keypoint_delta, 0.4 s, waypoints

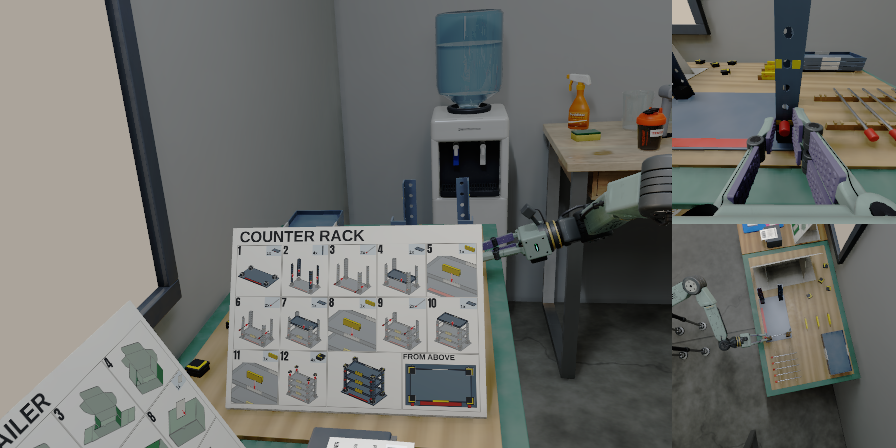R 291 563 1306, -94 30 17, 18 0 98, 21. Base. Camera 627, -2 33 94, 100 7 0

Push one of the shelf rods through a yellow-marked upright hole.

R509495499501502498503502506 B500499500
